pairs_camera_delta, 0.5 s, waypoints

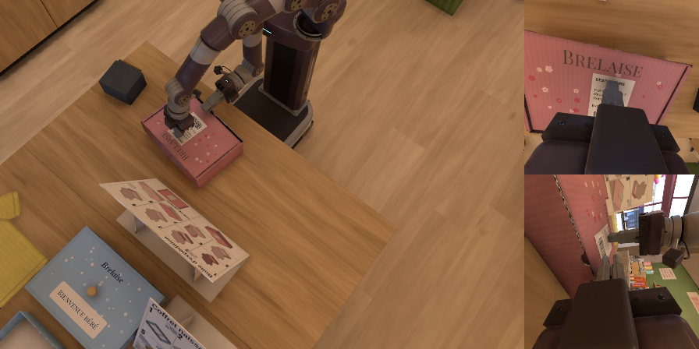R -193 -230 1418, -72 68 -13, -7 -26 -96, 7. L -281 -140 1395, -17 47 87, -69 -68 23, 0. Base. Camera 1355, 4 -37 -93

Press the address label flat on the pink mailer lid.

R: position x=-26 y=-37 z=-10 rotation rx=+0.2 ry=-0.8 rz=-2.2 grip=+16 | L: position x=+0 y=-2 z=-5 rotation rx=+0.3 ry=+0.2 rz=-0.1 | base forward=+0 left=+0 turn_left=+0.0
